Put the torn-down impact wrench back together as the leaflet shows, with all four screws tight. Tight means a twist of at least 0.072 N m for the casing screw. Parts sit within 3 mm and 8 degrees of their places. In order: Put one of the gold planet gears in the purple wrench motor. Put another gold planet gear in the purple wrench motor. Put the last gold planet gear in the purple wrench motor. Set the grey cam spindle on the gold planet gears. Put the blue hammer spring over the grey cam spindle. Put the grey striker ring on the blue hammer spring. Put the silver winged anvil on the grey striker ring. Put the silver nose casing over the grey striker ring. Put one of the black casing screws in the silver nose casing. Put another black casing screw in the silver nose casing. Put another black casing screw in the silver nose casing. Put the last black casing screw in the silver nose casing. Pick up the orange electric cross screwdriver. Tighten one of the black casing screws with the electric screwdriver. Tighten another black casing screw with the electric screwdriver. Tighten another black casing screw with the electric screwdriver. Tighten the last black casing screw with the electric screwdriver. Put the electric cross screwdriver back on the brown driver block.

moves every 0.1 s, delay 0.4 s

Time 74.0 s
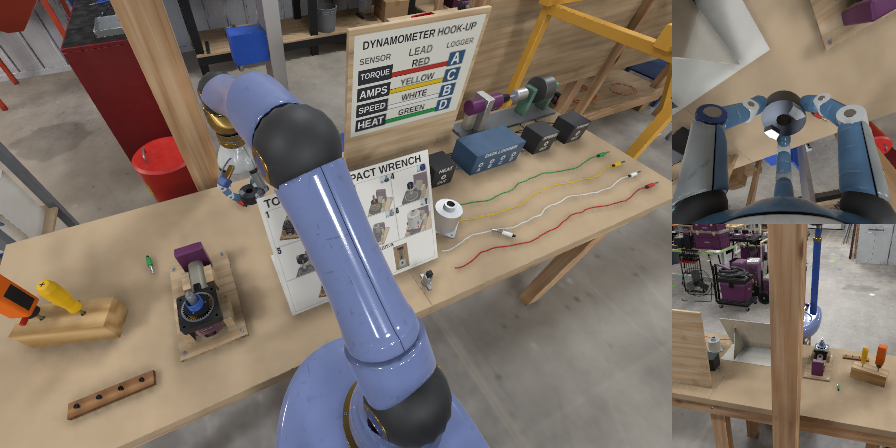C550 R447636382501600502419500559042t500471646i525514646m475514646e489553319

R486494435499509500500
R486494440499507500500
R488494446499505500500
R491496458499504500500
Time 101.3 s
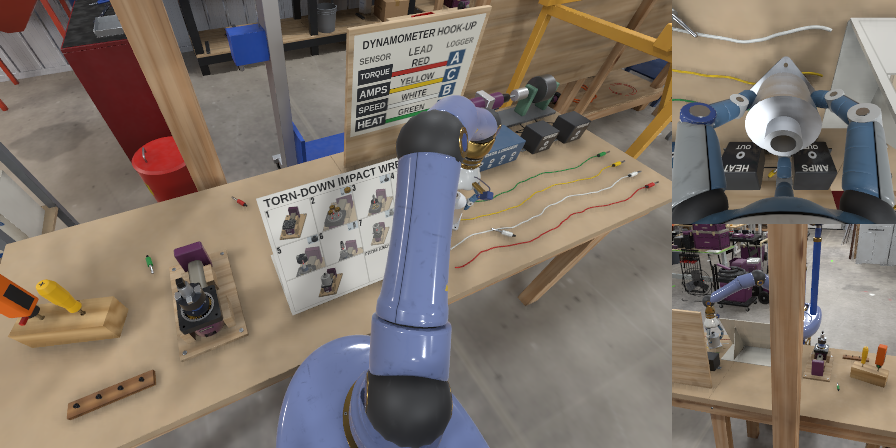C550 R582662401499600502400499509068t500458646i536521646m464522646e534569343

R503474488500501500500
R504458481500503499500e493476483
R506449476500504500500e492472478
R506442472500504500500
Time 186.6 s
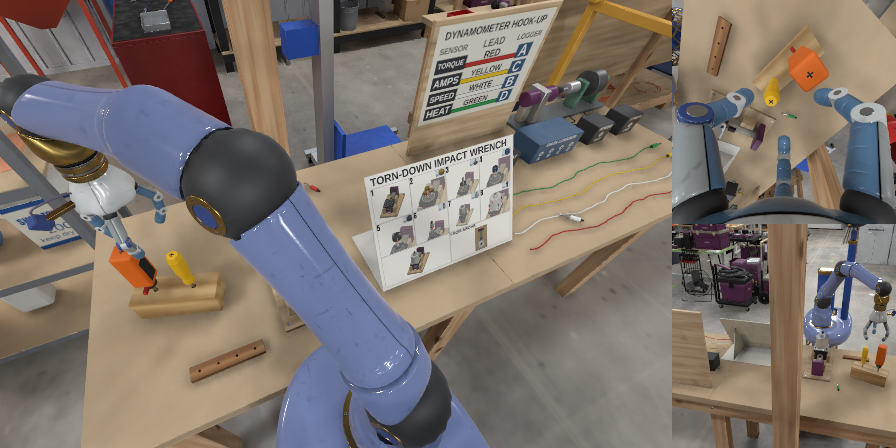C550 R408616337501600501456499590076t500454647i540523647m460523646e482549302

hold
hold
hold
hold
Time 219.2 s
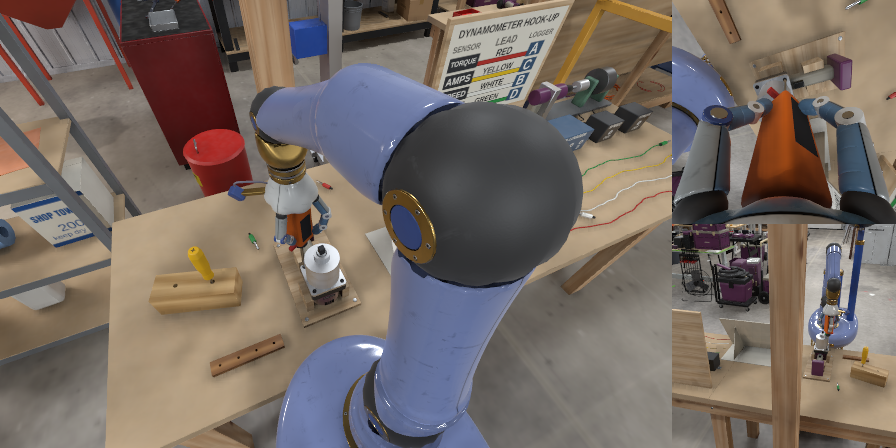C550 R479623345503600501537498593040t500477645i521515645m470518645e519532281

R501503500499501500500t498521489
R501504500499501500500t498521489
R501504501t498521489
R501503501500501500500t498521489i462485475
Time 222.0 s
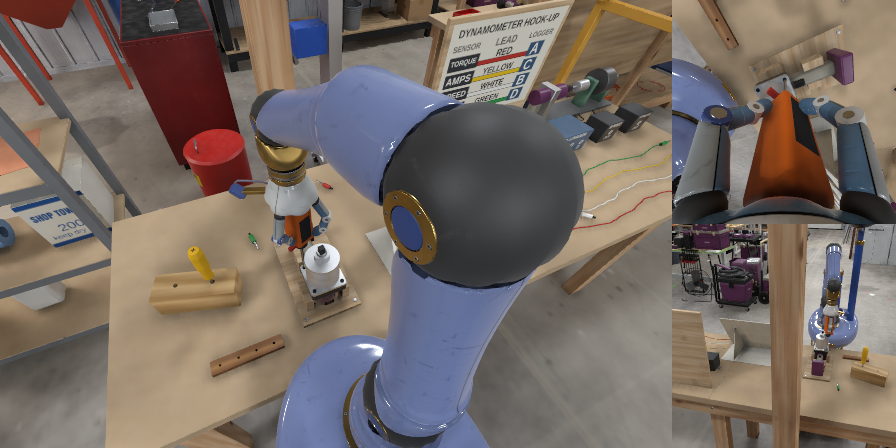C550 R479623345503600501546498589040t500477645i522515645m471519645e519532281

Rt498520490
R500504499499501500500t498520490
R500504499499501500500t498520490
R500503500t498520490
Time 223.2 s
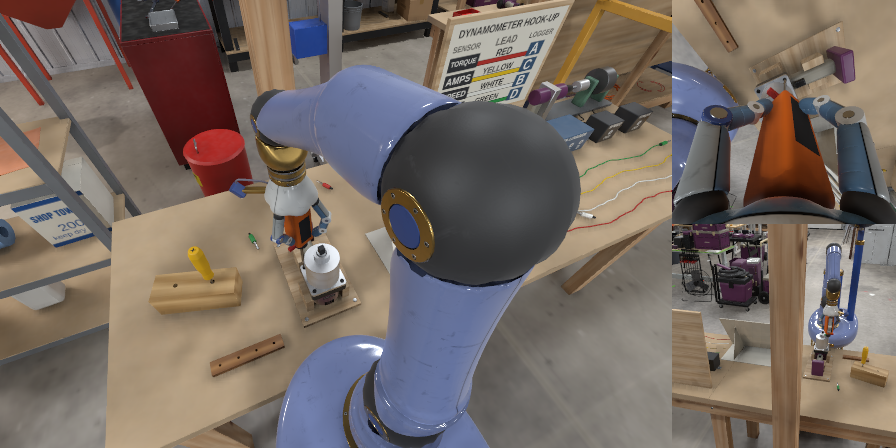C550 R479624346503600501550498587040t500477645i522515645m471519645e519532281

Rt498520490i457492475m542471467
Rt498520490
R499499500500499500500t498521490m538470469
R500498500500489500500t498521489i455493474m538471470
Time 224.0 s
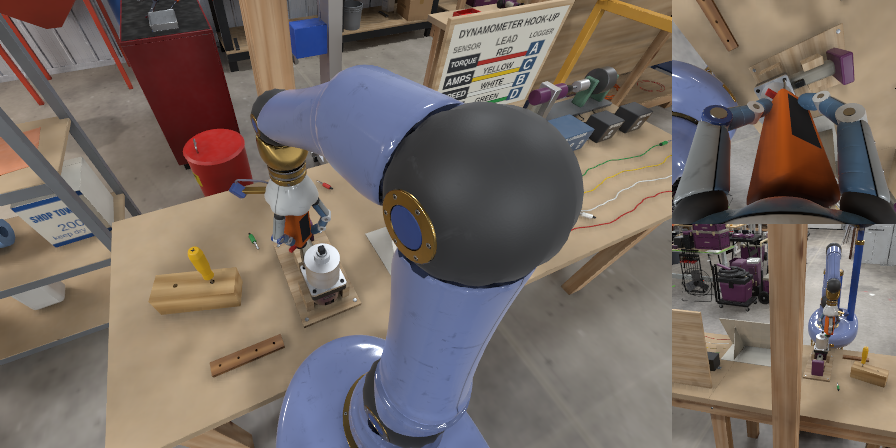C550 R479623345502600501546498589040t500477645i526512646m476522645e519532281

R498486497t498522489
R492489488499500499500t498522489i462488476m544477469
R489493477499500499500t498522489
R497496470t498522489
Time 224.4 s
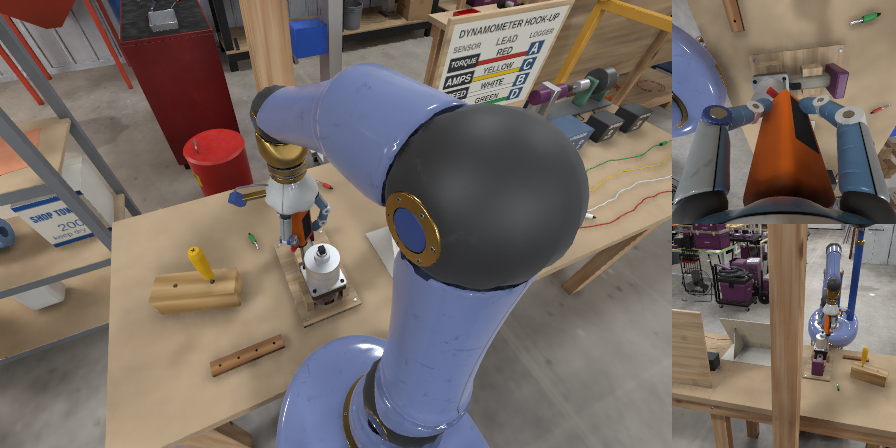C550 R480622345503600502518498598040t500476645i522515646m471518645e519532280

R509498470t498522489i463487476m545478469
R523500477t498522489
R527502486499500500500t498522489
R518501494t498522489
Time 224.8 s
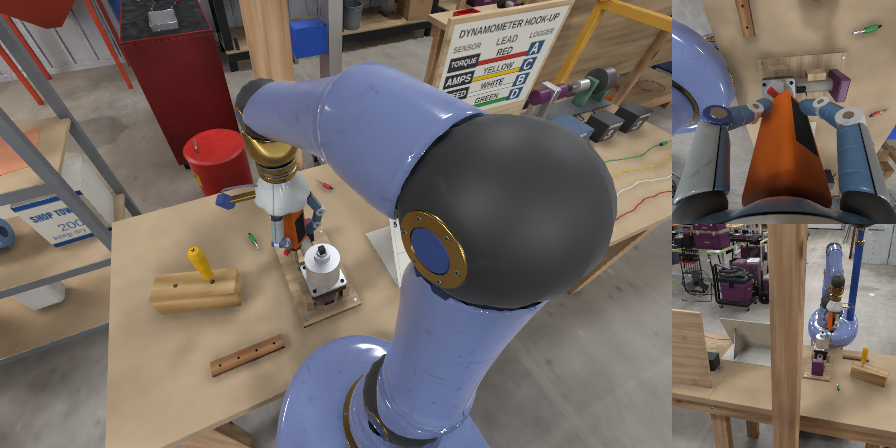C550 R477618338504600500517499599040t500476645i521516646m470517645e521531277

Rt498522489
R500499500t498522489
Rt498522489
Rt498522489i462486476m545478469
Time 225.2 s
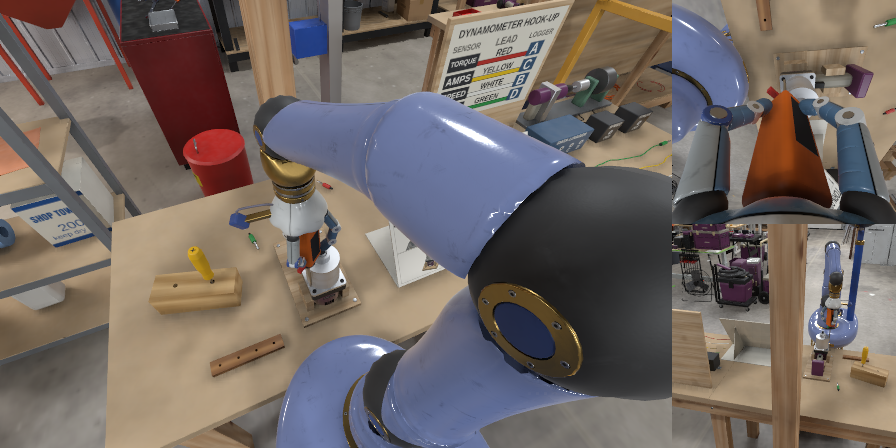C550 R485618330503600500517499599040t500476645i521516646m470517646e528531268

R501501501t498522489
R501503502t498522489
R501504502t498522490
R500504500t498522490
R500503499t498522489m546479469
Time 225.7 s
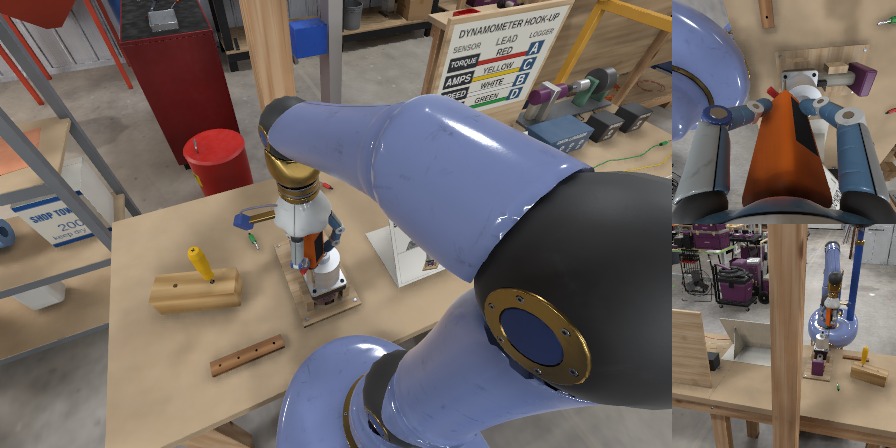C550 R486618330504600500517500599040t500476645i521516646m470517646e529531267

R500503500500501500500t498522489
R500504500t498522489
R500504500500501500500t498522489
R500503499t498522489
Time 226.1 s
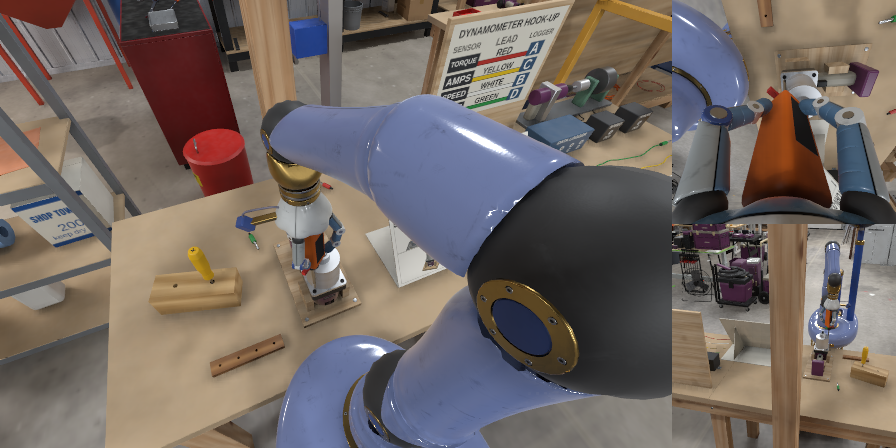C550 R486620330504600500517500599040t500476645i521516646m470517646e528531268

R500503499500501500500t498522489
R501504499t498522489i462486475
R501504500500501500500t498522489
R501504500500501500500t498521489
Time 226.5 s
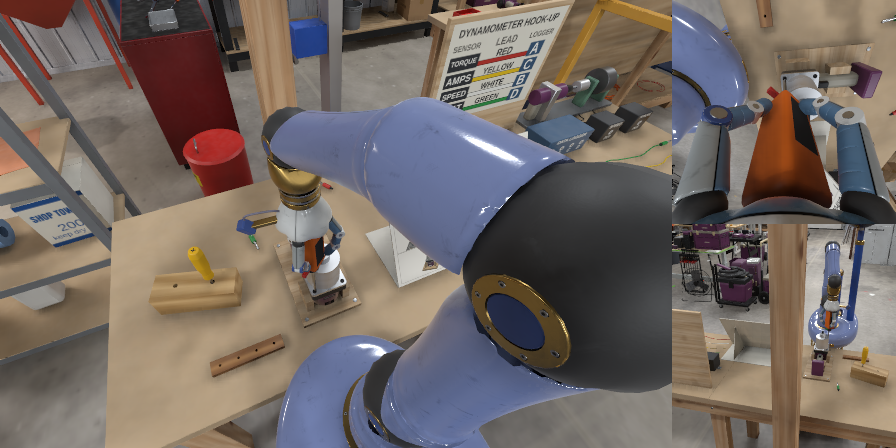C550 R486622330504600499518500598040t500476645i521516646m470517646e528531269

R501504501t498521490i462486476
R501503501500501500500t498521490
R500503501t498521490
R500503501500502499500t498521490
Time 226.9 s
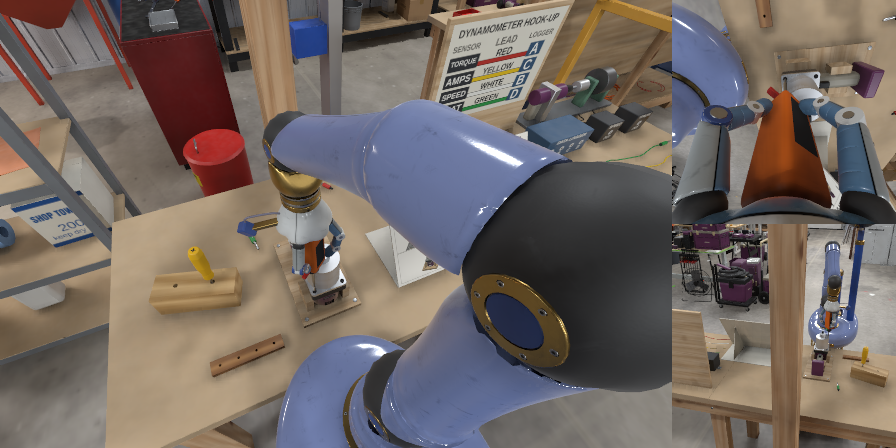C550 R486623330504600500519500598040t500477645i522516645m470518645e528531269

R500499500500500500500t498521490
R500499500t498521490i461488476
Rt498521490i460489475m544475467
Rt498521490m544473466
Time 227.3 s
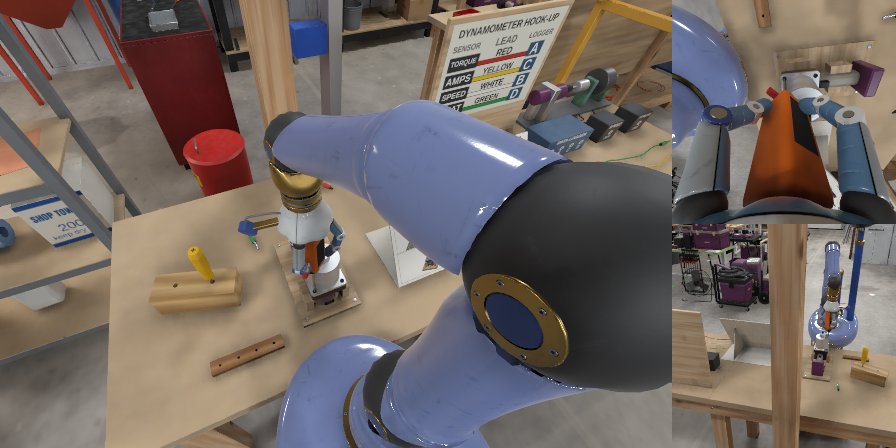C550 R486624330503600500520499598040t500477645i522515645m471519645e528531269

Rt498521490i458490475m543473467
R500499500500498500500t498521490m542474469
R500498500500489500500t498521489
R500497500500482500500t498521489m542474469
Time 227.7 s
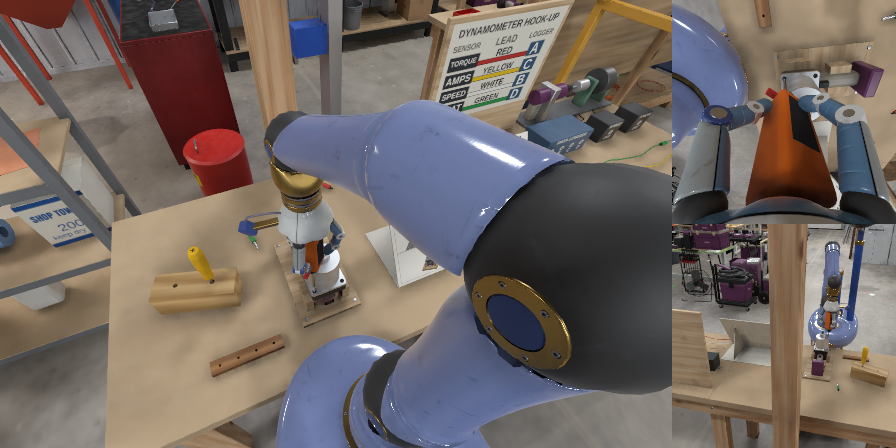C550 R486623330503600500519499598040t500477645i524513646m474521645e528531269

R500495500500481500500t498522489i460489475
R500493500500485500500t498522489
R500488500500492500500t498522489
R497485499500497500500t498522489
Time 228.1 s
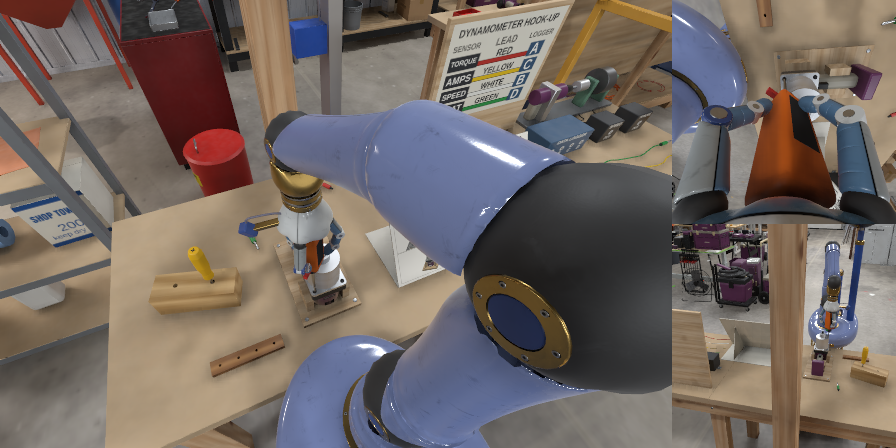C550 R486623330503600500513500599040t500477645i523514646m473519645e528531268

R486490499t498522489
R472496499500498500500t498522489
R457497498500496500500t498522489
R447496497500495500500t498522489i460489476
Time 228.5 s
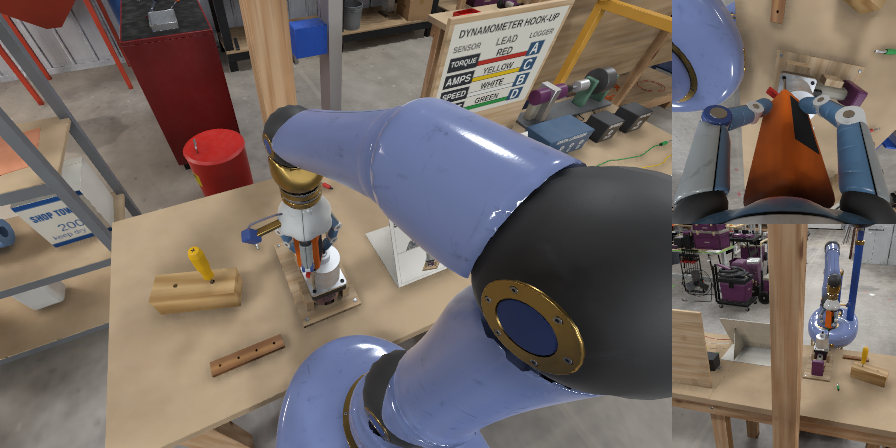C550 R487620330503600501491500600040t500477645i523515646m472519645e529531268

R442498498500494500500t498522489
R439499499500494501500t498522489
R437499498500493501500t498522489
R436498497501492501500t498522489
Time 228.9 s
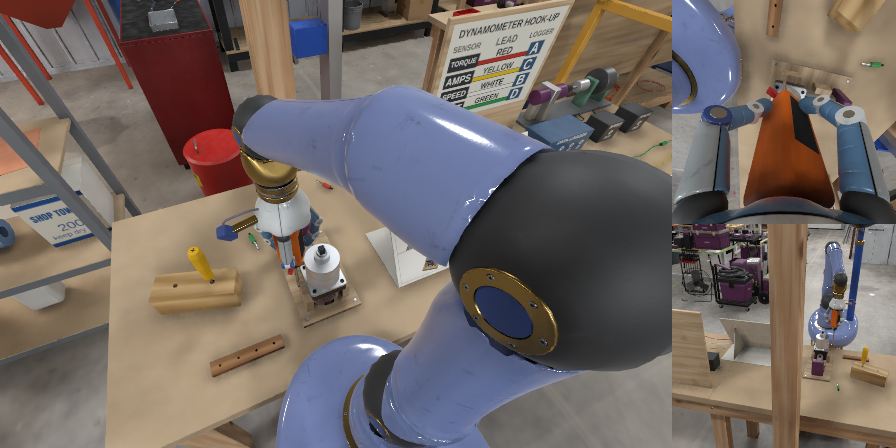C550 R476618329503600501488500599040t500477645i523515646m472519645e525531271

R436498499501492501500t498522489
R437499503500492502500t498522489
R438500507500493502500t498522489
R442503510501493501500t498522489
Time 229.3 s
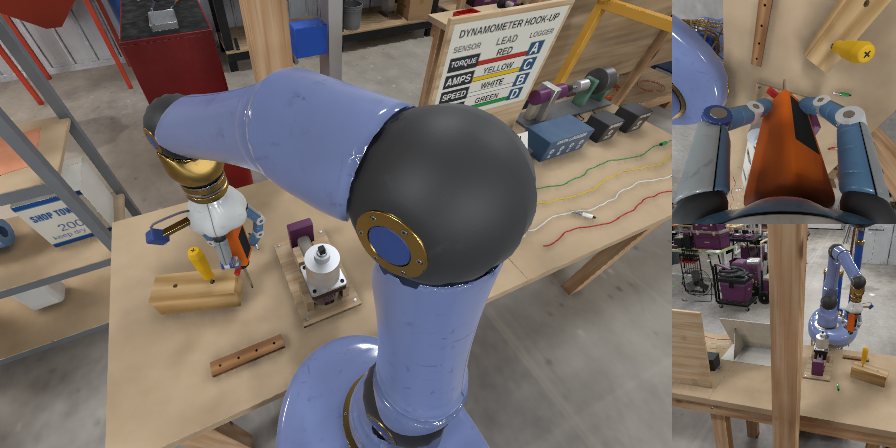C550 R451617328504600501479500598040t500477645i523515646m472519645e512532282

R451508515501494501500t498522489
R462511519501496501500t498522489
R474511519501497502500t498522489
R483511514t498522489
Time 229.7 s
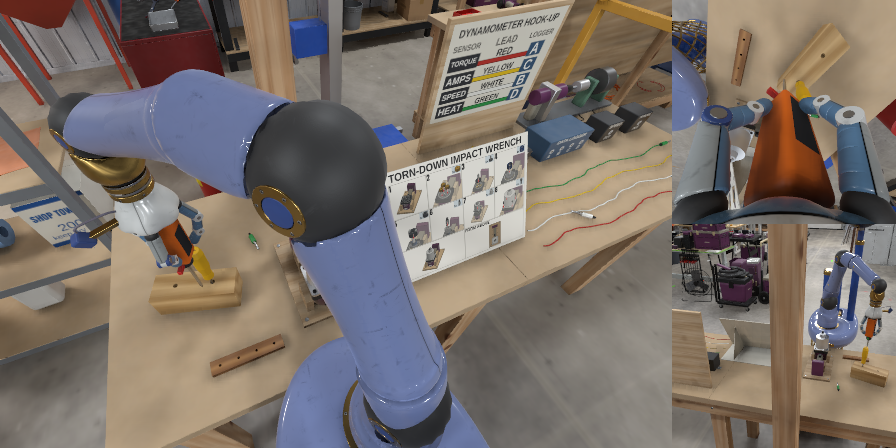C550 R425617329503600501468500595040t500477645i523515646m472518645e495539293

R492511507t498522489m543476469
R498509502t498522489
R501504500500500500500t498522489
Rt498522489
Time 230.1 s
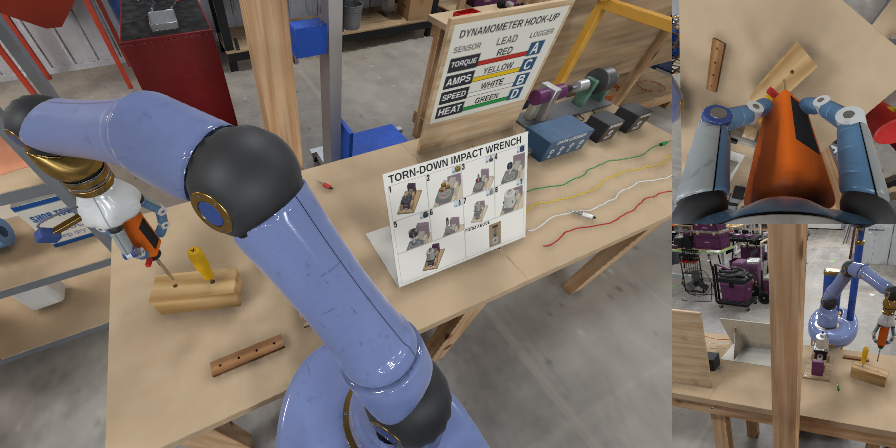C550 R408621335503600502462499592040t500477645i523515646m472518645e480549301

Rt498522489
Rt498522489
R500500500t498522489
R501503500500499501500t498522489
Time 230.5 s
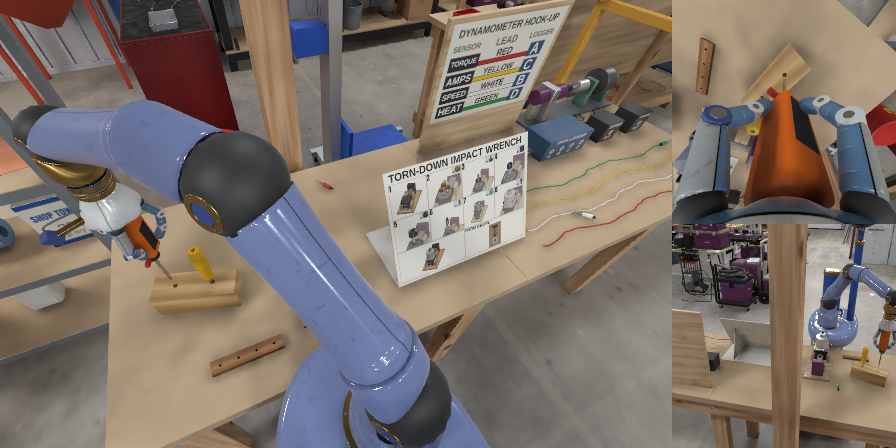C550 R406625337502600502461499592040t500477645i522515646m471518645e478551303

R501506500500499502500t498522489
R501509500t498522489
R500511499t498522489
R499508500t498522489
Rt498522490
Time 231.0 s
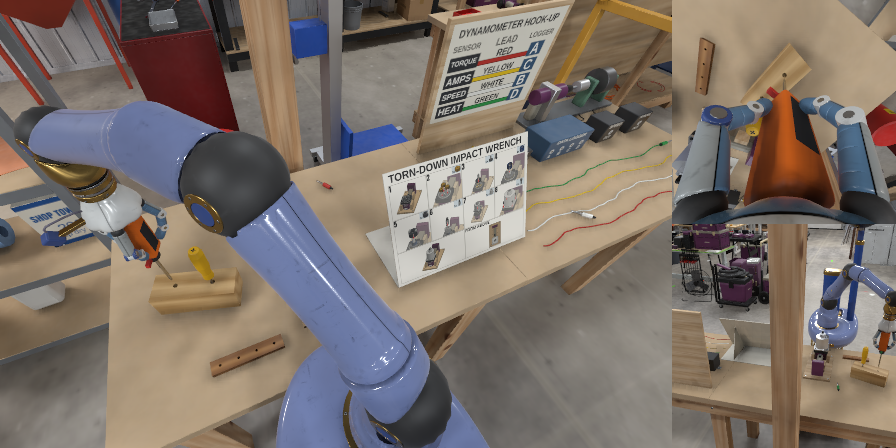C550 R406626337502600502461499592040t500477645i522515646m471518645e478551303

Rt498522490
Rt498522489
Rt498522489i461488476
Rt498522489
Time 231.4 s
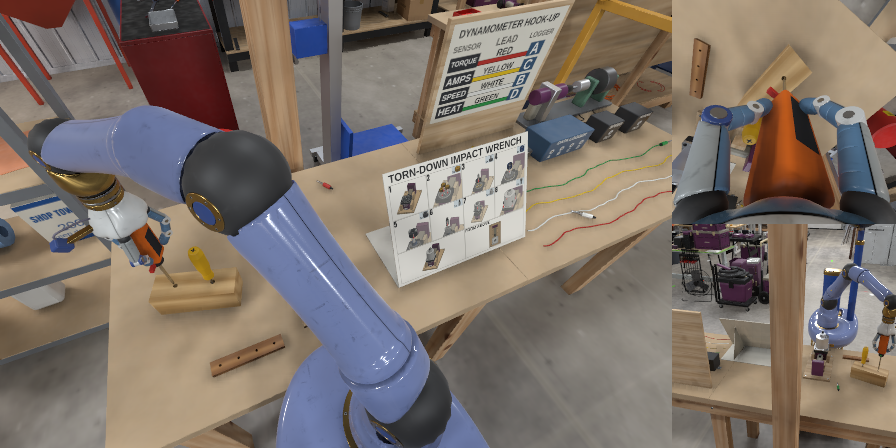C550 R406630337500600502461498592040t500477645i522515646m471518645e478551304

R501500499t498522489
R501502499t498522489
R500504500t498522489
R500505500t498522489
R500505500t498522489
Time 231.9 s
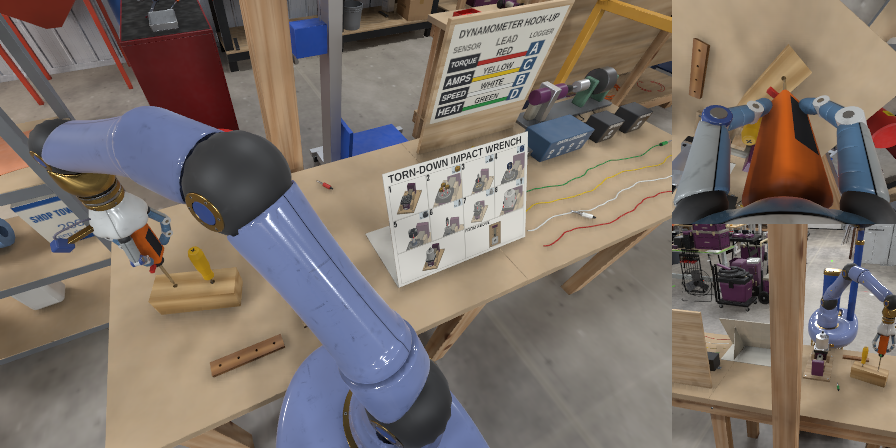C550 R406630337500600502461498592040t500476645i522515646m471518645e478551304

R501504500t498522489
R501503500t498522489
R500502500t498522489
Rt498522489
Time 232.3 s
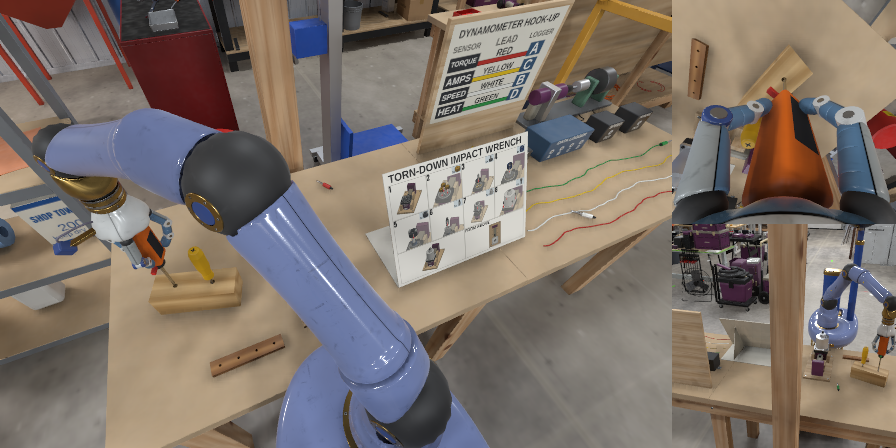C550 R406633337500600502461498592040t500476645i522515646m471518645e478551304

Rt498522489
Rt498522489
R501501500t498522489
R501508500t498522489
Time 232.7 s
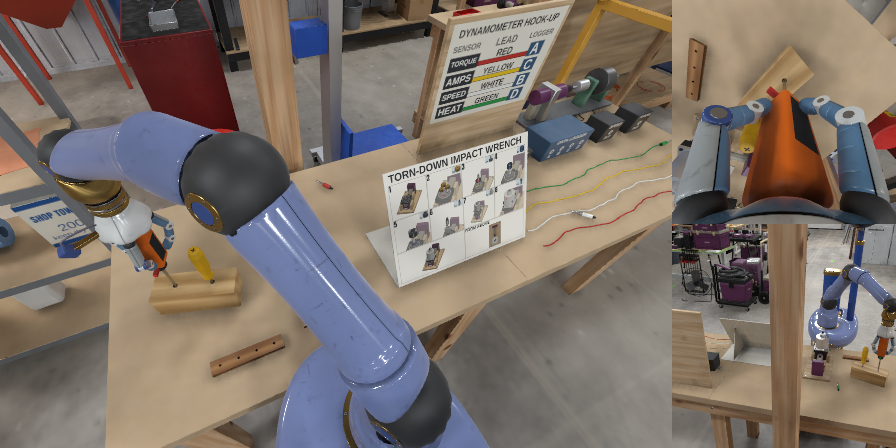C550 R406634337500600502461498592040t500476645i522515646m471518645e478552304

R501515500t498522489
R500518501t498522489m544477469
R500519500t498522489
R501517500t498522489
R501515500t498522489
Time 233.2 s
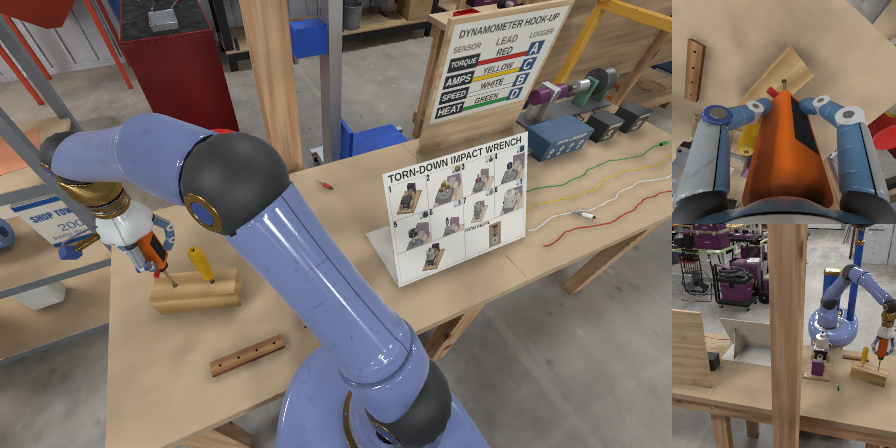C550 R406636337500600502461498592040t500476645i522515646m471518645e477552304

R501511500t498522489
R500507500t499515493i473489486m532483483
R500502501t500504499i493498498m509496498
Rt500499500i500501500m500500501
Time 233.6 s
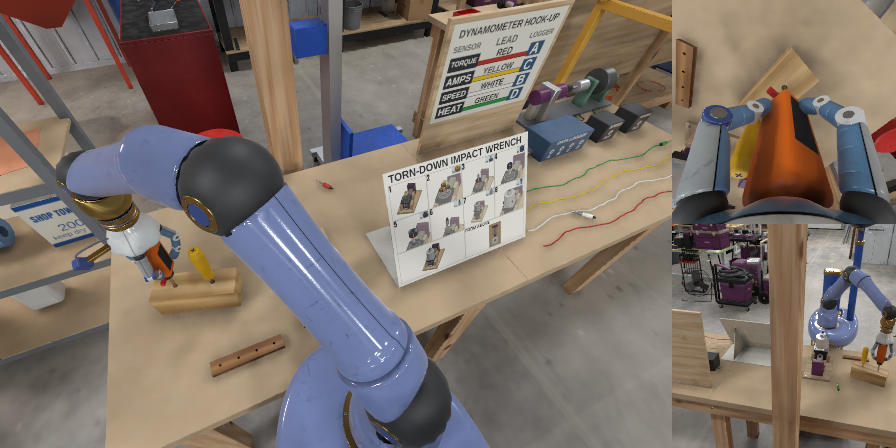C550 R406644337500600502461498592040t500476645i522515646m471518645e476554305

Rt500499500i501501500m499501500
R500500500t500498500i501502500m499501500
Rt500498500i501502500m499501500
Rt500490500i507504500m495503500
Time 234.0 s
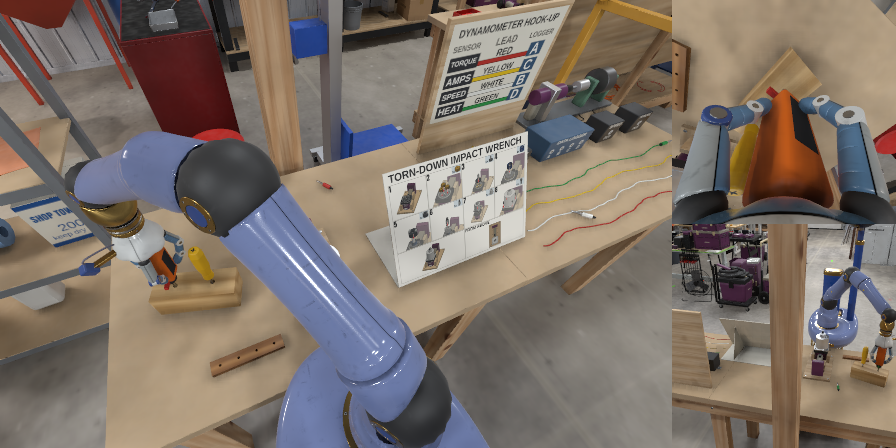C550 R406648337500600502461498592041t500475646i523515646m471518646e475555306

Rt500485500i512506500m488506500
Rt500483500i514506500m487506500
Rm492504500
Rm498501500
Rm502499500
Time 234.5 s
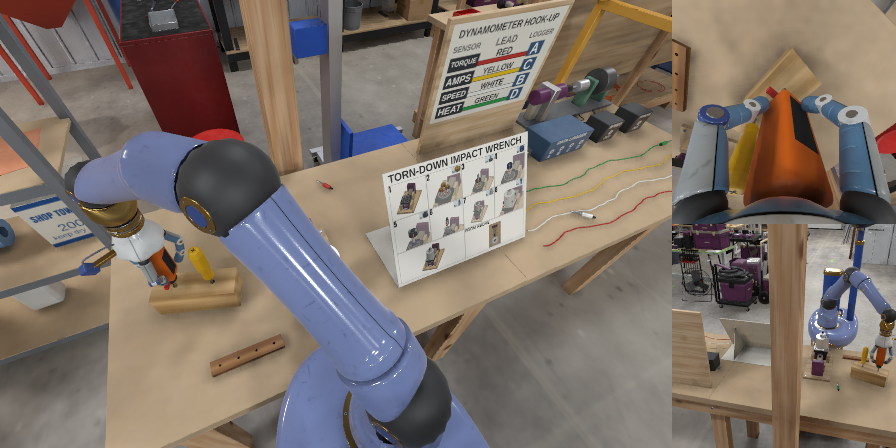C550 R406648337500600502461498592049t500471646i526517646m468520646e475555306

Rm503498500
hold
hold
R501490500
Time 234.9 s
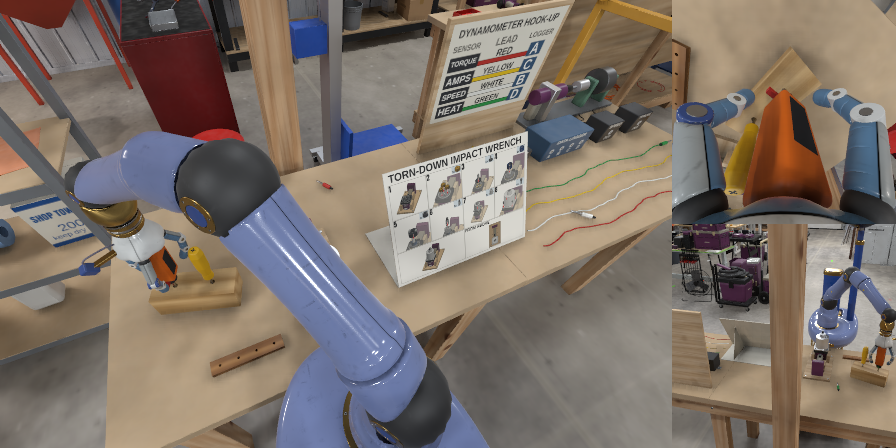C550 R406648337500600502461498592078t500454646i539523646m457525646e475555306

R500478500
R500465501
R499458501
R499453501
R499454499
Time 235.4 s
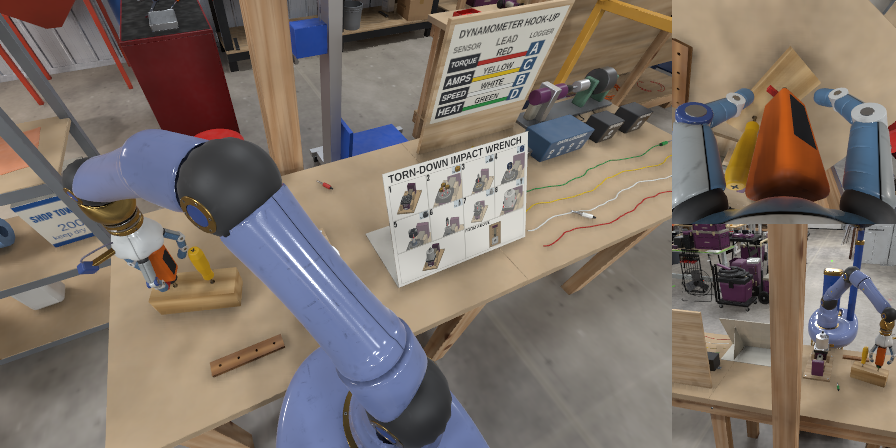C550 R406645337500600502461498592076t500454646i540523646m459524646e475554306

R500458498
R500465498
R500480499
R500493500
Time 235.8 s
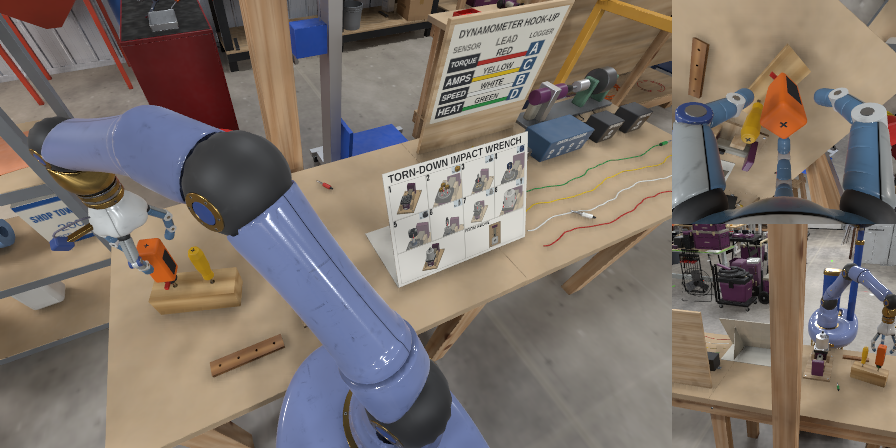C550 R406627338500600503461498592076t500454646i540523646m459523646e478551304

hold
hold
hold
hold
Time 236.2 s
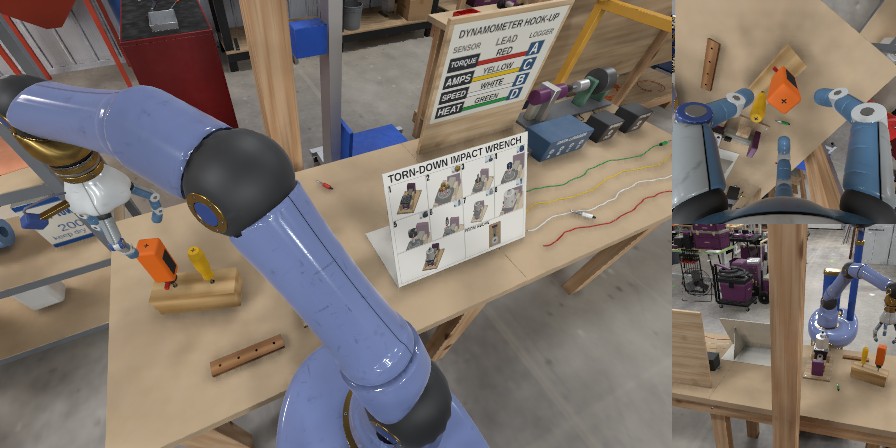C550 R406615337500600502461498592076t500454646i540523646m459523646e479550302

hold
hold
hold
hold
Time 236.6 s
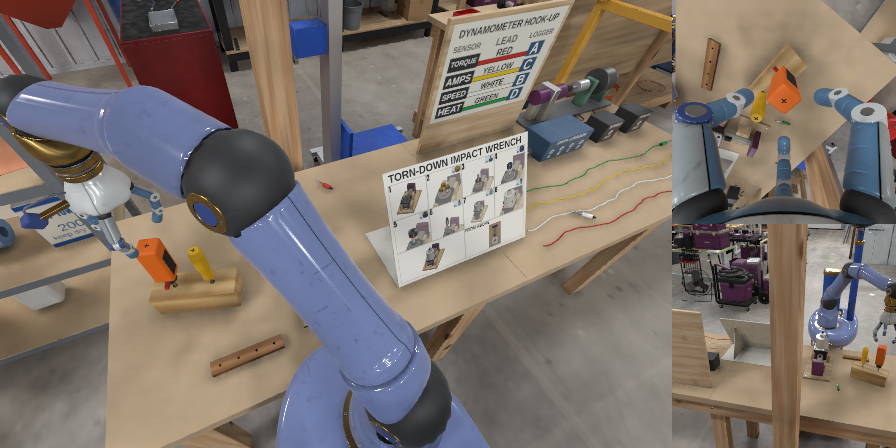C550 R406616337500600502461498592076t500454646i540523646m459523646e479550302

hold
hold
hold
hold
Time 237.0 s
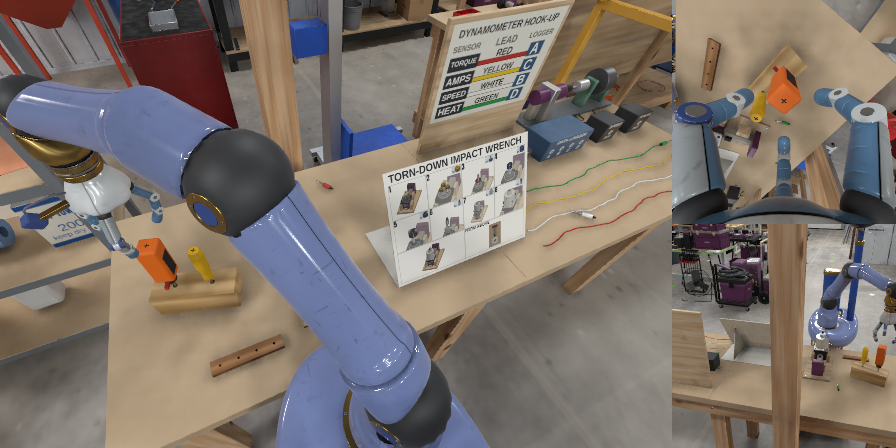C550 R406616337500600502461498592076t500454646i540523646m459523646e479550302

done
